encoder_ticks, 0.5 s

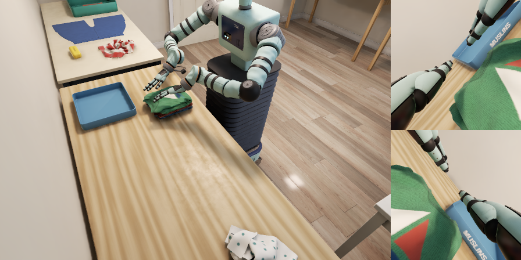R joints 49 37 -55 111 35 -87 89, 519 -63 78, 25 5 -97, 95 19 26, 25, tips 47 87 63, 22 121 82, 4 129 86. L joints 62 45 -71 112 38 -81 102, 521 74 82, 25 -5 -97, -95 20 -25, 25, tips 46 -87 62, 22 -121 81, 3 -129 86. Torso joints 254. Base. Camera 946 981 851, -39 -61 -69, -85 53 1
2602,2463,1417,3309,2446,1058,3066,25,47,87,63,22,121,82,4,129,86,2751,2565,1239,3327,2482,1125,3210,25,46,-87,62,22,-121,81,3,-129,86,254,0,0,2048

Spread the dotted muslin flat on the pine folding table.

2630,2516,1503,3419,2670,859,3132,25,47,87,63,22,120,82,4,128,85,2816,2664,1304,3421,2709,1027,3214,25,47,-87,63,22,-120,82,3,-128,86,254,0,0,2048
